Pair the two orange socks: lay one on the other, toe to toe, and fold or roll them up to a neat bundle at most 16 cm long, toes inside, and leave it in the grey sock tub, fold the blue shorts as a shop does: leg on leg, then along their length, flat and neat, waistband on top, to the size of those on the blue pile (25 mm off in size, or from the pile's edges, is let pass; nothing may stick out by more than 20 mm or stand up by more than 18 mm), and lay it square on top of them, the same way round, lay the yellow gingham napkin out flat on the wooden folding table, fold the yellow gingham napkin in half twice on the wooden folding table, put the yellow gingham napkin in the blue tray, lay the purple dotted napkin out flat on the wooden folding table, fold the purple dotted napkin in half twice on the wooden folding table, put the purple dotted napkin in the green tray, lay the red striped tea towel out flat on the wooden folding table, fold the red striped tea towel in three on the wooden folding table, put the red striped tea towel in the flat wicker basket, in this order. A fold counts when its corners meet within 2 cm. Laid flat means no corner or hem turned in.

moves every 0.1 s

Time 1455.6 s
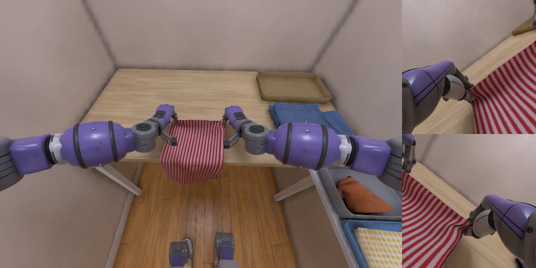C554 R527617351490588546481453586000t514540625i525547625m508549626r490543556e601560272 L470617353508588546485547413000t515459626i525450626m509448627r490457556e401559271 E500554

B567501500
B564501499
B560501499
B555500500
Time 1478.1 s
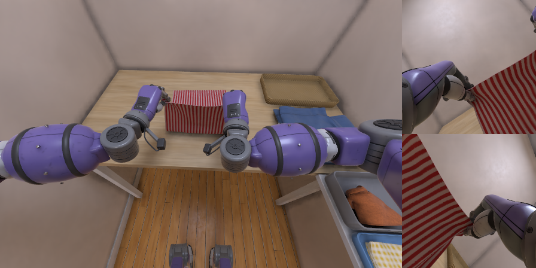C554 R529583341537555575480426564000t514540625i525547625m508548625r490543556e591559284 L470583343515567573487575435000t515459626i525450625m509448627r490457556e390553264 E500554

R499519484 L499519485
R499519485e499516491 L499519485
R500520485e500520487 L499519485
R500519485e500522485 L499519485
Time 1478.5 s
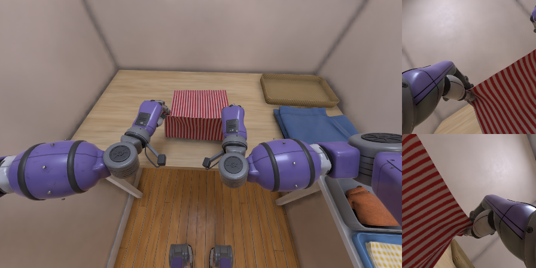C554 R529591335537555575480426564000t514540625i525547625m508548625r490543556e590566281 L469591337515567573487574435000t515459626i525450625m509448627r490457556e390557261 E500554

R499515488e500518486 L499515489
R499511492e500512490 L499511492
R500506496 L500506495
L500503498
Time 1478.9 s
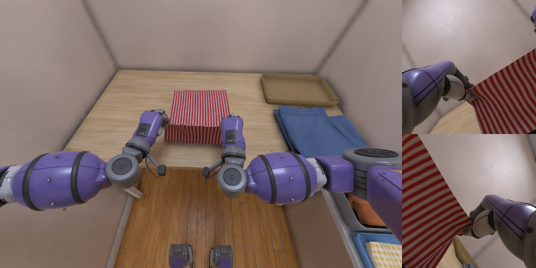C554 R529596331537555575480426564000t514540625i525547625m508548625r490543556e590571276 L469596333515567573487574435000t515459626i525450625m509448627r490457556e390559259 E500554

hold
hold
hold
R500500500
L500500501
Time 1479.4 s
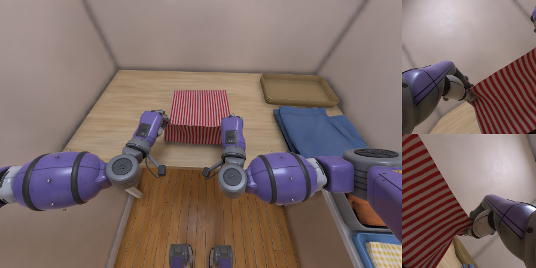C554 R529596331537555575480426564000t514540625i525547625m508548625r490543556e590571276 L469596333515567573487574435000t515459626i525450625m509448627r490457556e390559259 E500554

hold
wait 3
L500500501
R500500502 L500500503 B498500500
R500500505 L500499505 B496500500
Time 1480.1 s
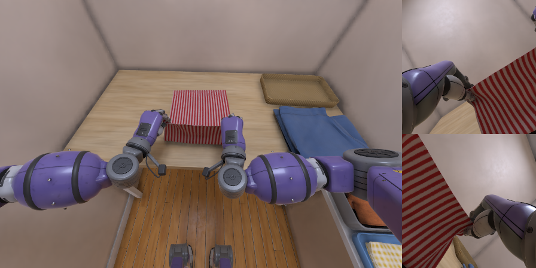C554 R529596331537555575480426564000t514540625i525547625m508548625r490543556e590571276 L469596334515567573487574435000t515459626i525450625m509448627r490457556e390559259 E500554

R500500506 L500499505 B494500500
R500500507 L500500507 B492500500
R500500510 L500500510 B490500500
R500500511 L500500511 B488500500
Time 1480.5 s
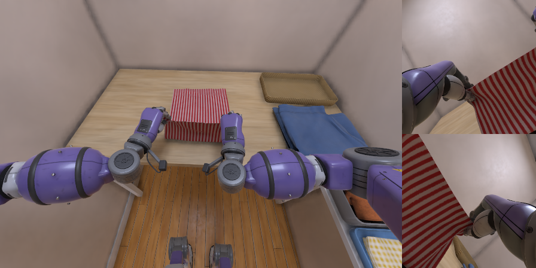C554 R529596334537555575480426564000t514540625i525547625m508548625r490543556e590571277 L469596337515567573487574434000t515459626i525450625m509448627r490457556e391559260 E500554

R500500513 L500500513 B487500500
R500499514 L500500514 B486500500
R500499515 L499500515 B485500500
R500500515 L500499515e504497509 B485500500
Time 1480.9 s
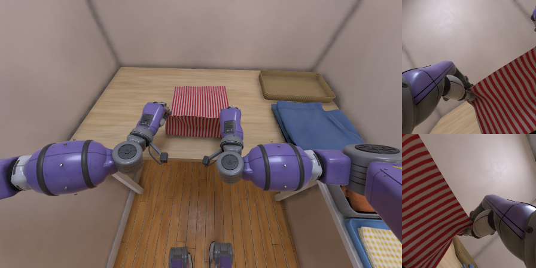C554 R529596341537555575480426564000t514540625i525547625m508548625r490543556e589570278 L469596343515567573487574434000t515459626i525450625m509448627r490457556e392559263 E500554

R500500515 L500499515 B484501500
R500500516e498495506 L500500516 B484501500
R499500516e497494506 L500500516 B484500500
R500500515e497495505 L500500515 B484500500
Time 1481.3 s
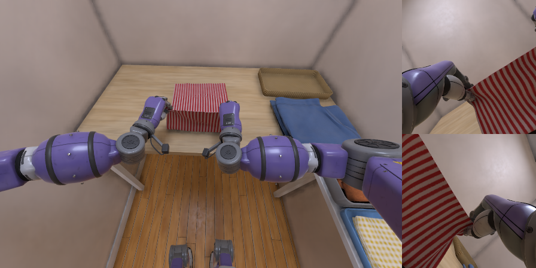C554 R529596347537555575480426564000t514540625i525547625m508548625r490543556e588568281 L469596350515567573487574435000t515459626i525450625m509448627r490457556e394559266 E500554

R501500515 L501500515 B485500500
R500500514 L500500513 B486500500
R499500513 L499500512 B488500500
R500500511 L500500512 B489500500
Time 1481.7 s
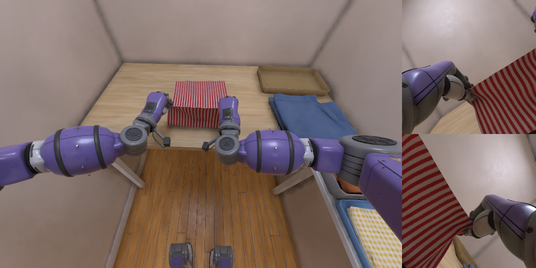C554 R529596354537555575480426564000t514540625i525547625m508548625r490543556e587567282 L469596356515567573487574435000t515459626i525450625m509448627r490457556e396559269 E500554

R500499509 L500500510 B491500500
R500500508 L500500507 B493500500
R500500505 L500500505 B495500500
R500500503 L500500504 B496500500
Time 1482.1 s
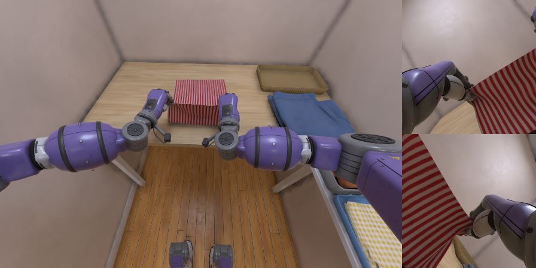C554 R529596357537555575480426564000t514540625i525547625m508548625r490543556e586567283 L469596359515567573487574435000t515459626i525450625m509448627r490457556e397559270 E500554

hold
hold
hold
hold
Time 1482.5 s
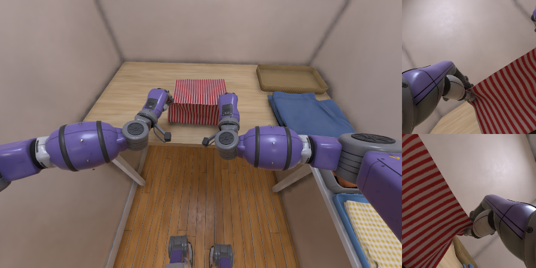C554 R529596357537555575480426564000t514540625i525547625m508548625r490543556e586567283 L469596359515567573487574435000t515459626i525450625m509448627r490457556e397559270 E500554

hold
hold
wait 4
R500502497 L500502497
R500504493 L500504494
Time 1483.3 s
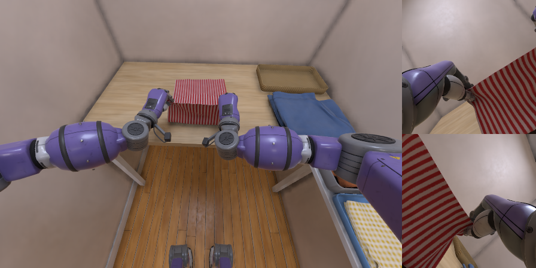C554 R529596357537555575480426564000t514540625i525547625m508548625r490543556e586567283 L469596359515567573487574435000t515459626i525450625m509448627r490457556e397559270 E500554

R500506489 L500506489
R499507487 L499508486
R500509486 L499510485
R500509485 L500509486
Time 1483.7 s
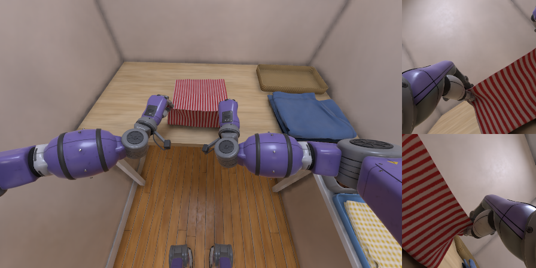C554 R529599351537555575480426564000t514540625i525547625m508548625r490543556e587569280 L469599354515567573487574435000t515459626i525450625m509448627r490457556e396561267 E500554

R500509485 L500509486
R500509486 L500509485
R500510486e501504497 L500510485
R500509486e500503497 L500509485e498502496
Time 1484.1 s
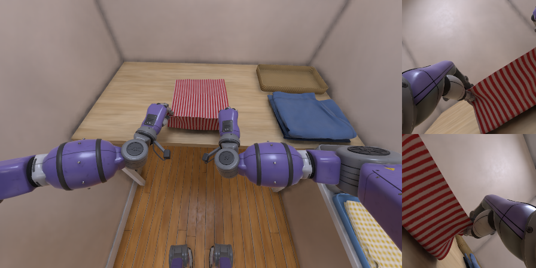C554 R529603345537555575480426564000t514540625i525547625m508548625r490543556e587572278 L469603347515567573487574435000t515459626i525450625m509448627r490457556e395563264 E500554

R500509486 L501509486
R500510486 L500509487
R500510487 L500510486
R499509487 L499509486
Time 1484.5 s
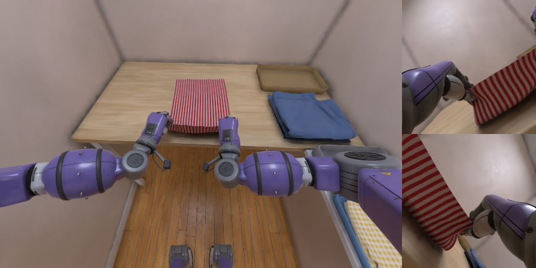C554 R529607339537555575480426564000t514540625i525547625m508548625r490543556e587574276 L469607341515567573487574435000t515459626i525450625m509448627r490457556e394564262 E500554

R499510487 L499510486
R500510487 L500510486
R500510487 L500510487
R500510487 L500510487
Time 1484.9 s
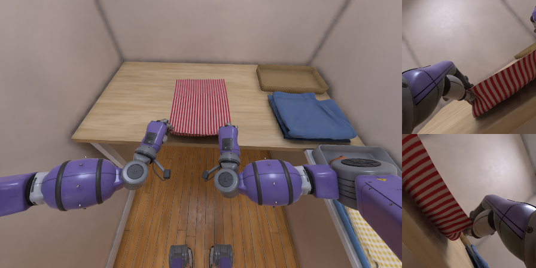C554 R529612333537555575480426564000t514540625i525547625m508548625r490543556e587577273 L469611335515567573487575435000t515459626i525450625m509448627r490457556e394567259 E500554

R499511488e498504497 L499512487
R499511489 L500512488
R499512490 L500513489
R500513490 L500513490e502504499
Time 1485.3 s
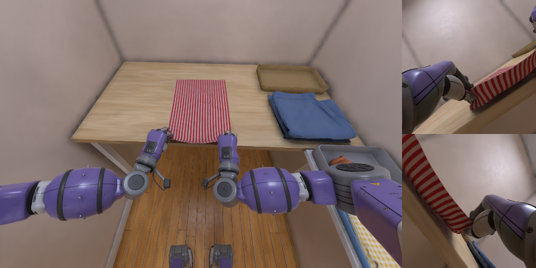C554 R528616328537555575480426564000t514540625i525547625m508548625r490543556e586580271 L469617330515567573487575435000t515459626i525450625m509448627r490457556e394569256 E500554

R500511491 L499512491
R499508494 L499508494
R499504497
hold
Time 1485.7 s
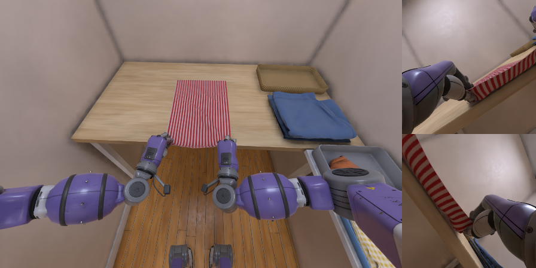C554 R528620326537555575480426564000t514540625i525547625m508548625r490543556e585581270 L468620327515567573487574435000t515459626i525450625m509448627r490457556e395570256 E500554

hold
hold
R500500500
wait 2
R503502500 L499502499
R505503499 L499503498
R506504499 L498504498
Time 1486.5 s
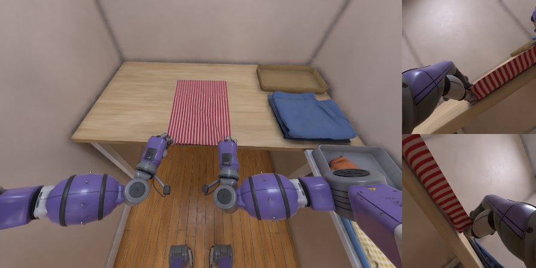C554 R529621325537555575480426564000t514540625i525547625m508548625r490543556e586581269 L468621327515567573487574435000t515459626i525450625m509448627r490457556e395570256 E500554

R506503499 L498504499
R504502500
R502501500
hold
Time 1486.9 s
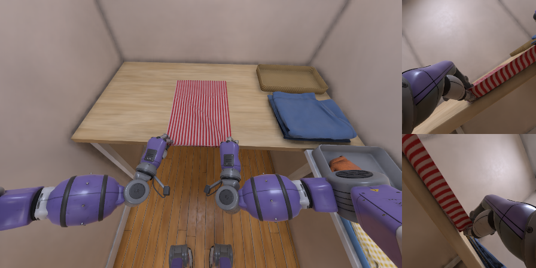C554 R530622325537555575480426564000t514540625i526547625m508548625r490543556e586581268 L468622327515567573487575435000t515459626i525450625m509448627r490457556e395570255 E500554

hold
R501498502t503519493i496494498m498493496 L499498501t502478492i496509497m497510495r500500501
R500496504t502502497i499508501m499506499r500498504 L500496503t501497498i500494501m498496498r500501504
R500495505t501480500i499525502m500524501r500497507 L500495505t500518499i500478501m500479499r500503507
R499495504t501474500i501529501m499529501r500499506 L501495505t501523499i500475500m499475499r500501506
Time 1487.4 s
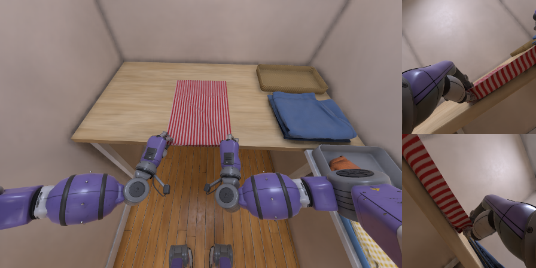C554 R531620327537555575480426564005t515537624i525556627m507557625r490541560e587581269 L468621328515567573487574434005t515461625i525443627m507441625r490459560e395570256 E500554

R498494504t500476500i500522499m499524500r500499506 L501494505t500525499m499479500r500501506
R498495504t500489499i499512498m499511499 L501494505i499489499
R498495504 L501495504t500506499m500497500
R498495504e500496505 L501495504
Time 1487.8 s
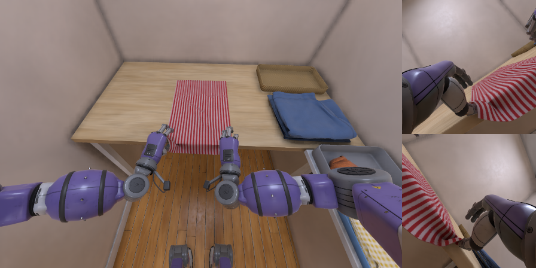C554 R530618328537555575480426564050t515514624i524579625m506580625r490540566e587580270 L468618330515567573487574435050t515485624i524422626m506420626r490460566e395569257 E500554

R499497503m500499500
hold
Rt500501500
hold
